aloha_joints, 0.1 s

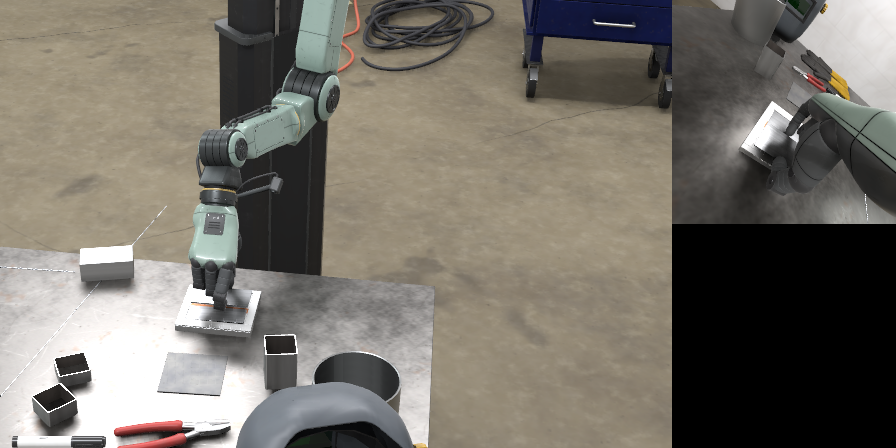R joints 65 10 91 14 -66 -23, 374 -482 17, 2 -1 -100, 72 -70 2, 27, tips 23 24 129, 23 87 131, 8 54 76, -14 51 67. Torso joints 755. Camera 1717 -1392 1164, -65 56 -52, 63 77 4
[1.140, 0.173, 1.593, 0.251, -1.149, -0.397, 0.23, 0.023, 0.024, 0.129, 0.023, 0.087, 0.131, 0.008, 0.054, 0.076, -0.014, 0.051, 0.067, 0.755]

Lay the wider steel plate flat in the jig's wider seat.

[1.136, 0.169, 1.589, 0.244, -1.136, -0.401, 0.10, 0.022, 0.029, 0.127, 0.023, 0.081, 0.129, 0.008, 0.053, 0.077, -0.014, 0.052, 0.067, 0.755]
